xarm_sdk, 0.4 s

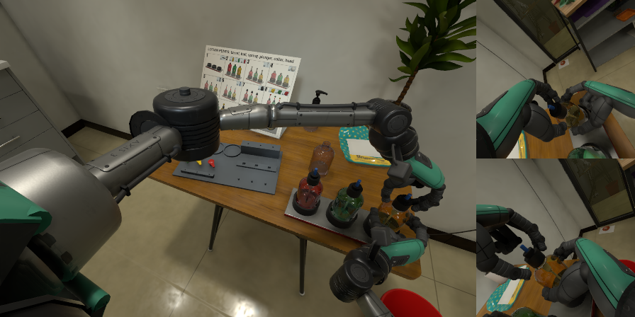R 508 -152 837, 96 11 -26, 11 -99 0, 55, tips 14 8 124, 24 77 126, 6 78 125, -10 43 56, -22 41 51. L 512 -144 893, 1 -1 -100, -14 99 -2, 39, tips 15 -20 124, 24 -74 125, 6 -74 125, -10 -41 65, -22 -40 58. Base. Head 27 39. Camera 128 39 1304, 61 35 -71, 45 -89 -5
right.set_servo_cartesian([508.5, -152.0, 837.4, -179.3, -75.2, 5.6])
right.set_gripper_position(485)
right.move_thumb(14.4, 7.8, 124.1)
right.move_index(23.7, 76.9, 125.6)
right.move_middle(5.9, 78.1, 124.9)
right.move_ring(-10.2, 42.6, 56.2)
right.move_little(-21.8, 41.5, 51.3)
left.set_servo_cartesian([512.5, -144.2, 892.5, -179.1, 0.7, -171.7])
left.set_gripper_position(345)
left.move_thumb(14.9, -20.0, 124.1)
left.move_index(23.5, -73.9, 124.8)
left.move_middle(5.8, -74.1, 124.9)
left.move_ring(-9.7, -40.6, 65.5)
left.move_little(-21.8, -39.9, 58.4)
base.move(0.0, 0.0, 0.0)
head.move(26.9, 38.9)

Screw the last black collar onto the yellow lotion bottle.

right.set_servo_cartesian([508.4, -152.2, 837.2, -179.3, -75.1, 5.6])
right.set_gripper_position(352)
right.move_thumb(15.1, 22.5, 123.3)
right.move_index(23.5, 70.4, 124.1)
right.move_middle(6.3, 71.2, 123.0)
right.move_ring(-10.6, 42.2, 55.7)
right.move_little(-21.1, 40.6, 52.1)
left.set_servo_cartesian([509.9, -145.4, 891.5, -179.2, 0.6, -132.1])
left.set_gripper_position(346)
left.move_thumb(14.7, -19.9, 124.0)
left.move_index(24.0, -74.6, 124.7)
left.move_middle(5.8, -74.0, 124.9)
left.move_ring(-9.7, -40.5, 64.8)
left.move_little(-20.8, -38.9, 59.4)
base.move(0.0, -0.1, 0.0)
